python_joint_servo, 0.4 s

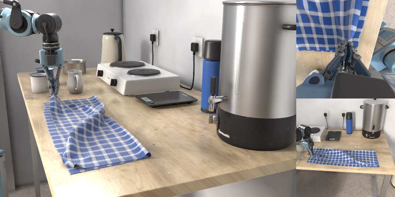R joints -17 -7 104 0 89 74, 710 143 944, 0 1 -100, -84 -55 0, 2. Camera 1556 -955 1273, -36 89 -26, 93 38 0
arm.servo_j([-0.303, -0.115, 1.821, 0.006, 1.556, 1.294])
arm.gripper.move(0.002)

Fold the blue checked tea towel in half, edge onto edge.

arm.servo_j([-0.325, -0.121, 1.760, 0.000, 1.562, 1.446])
arm.gripper.move(0.000)
